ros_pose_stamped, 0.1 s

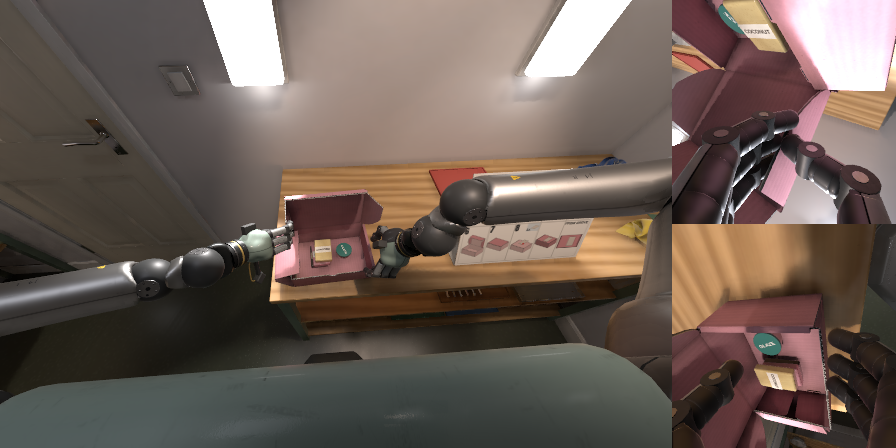R 416 -132 951, 34 28 -90, -94 10 -32, 71, tips 0 -44 145, 23 44 147, 0 44 146, -23 44 147. L 485 111 984, 66 -57 -49, 44 82 -35, 0, tips 0 7 142, 23 2 143, 0 -9 147, -23 -9 147. Base. Head -4 54. Camera 127 -4 1502, 59 -4 -81, -7 -100 0
right_pose: {position: {x: 0.4156, y: -0.1320, z: 0.9514}, orientation: {x: -0.672, y: 0.706, z: -0.017, w: 0.224}}
right_gripper: {position: 0.0705}
right_thumb: {thumb_x: 0.0000, thumb_y: -0.0440, thumb_z: 0.1449}
right_index: {index_x: 0.0230, index_y: 0.0443, index_z: 0.1465}
right_middle: {middle_x: 0.0000, middle_y: 0.0442, middle_z: 0.1464}
right_ring: {ring_x: -0.0230, ring_y: 0.0440, ring_z: 0.1466}
left_pose: {position: {x: 0.4855, y: 0.1107, z: 0.9838}, orientation: {x: 0.125, y: 0.855, z: -0.269, w: 0.426}}
left_gripper: {position: 0.0000}
left_thumb: {thumb_x: 0.0000, thumb_y: 0.0068, thumb_z: 0.1424}
left_index: {index_x: 0.0230, index_y: 0.0020, index_z: 0.1434}
left_middle: {middle_x: 0.0000, middle_y: -0.0089, middle_z: 0.1471}
left_ring: {ring_x: -0.0230, ring_y: -0.0089, ring_z: 0.1471}
base: {forward: 0.0000, left: 0.0000, turn_left: 0.000}
head: {pan: -0.068, tilt: 0.941}

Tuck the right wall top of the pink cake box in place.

right_pose: {position: {x: 0.4236, y: -0.1411, z: 0.9688}, orientation: {x: -0.638, y: 0.738, z: 0.014, w: 0.221}}
right_gripper: {position: 0.0718}
right_thumb: {thumb_x: 0.0000, thumb_y: -0.0456, thumb_z: 0.1449}
right_index: {index_x: 0.0230, index_y: 0.0446, index_z: 0.1465}
right_middle: {middle_x: 0.0000, middle_y: 0.0440, middle_z: 0.1464}
right_ring: {ring_x: -0.0230, ring_y: 0.0442, ring_z: 0.1466}
left_pose: {position: {x: 0.4857, y: 0.1108, z: 0.9840}, orientation: {x: 0.123, y: 0.854, z: -0.271, w: 0.427}}
left_thumb: {thumb_x: 0.0000, thumb_y: 0.0024, thumb_z: 0.1409}
left_index: {index_x: 0.0230, index_y: 0.0023, index_z: 0.1432}
left_middle: {middle_x: 0.0000, middle_y: 0.0010, middle_z: 0.1424}
left_ring: {ring_x: -0.0230, ring_y: 0.0009, ring_z: 0.1425}
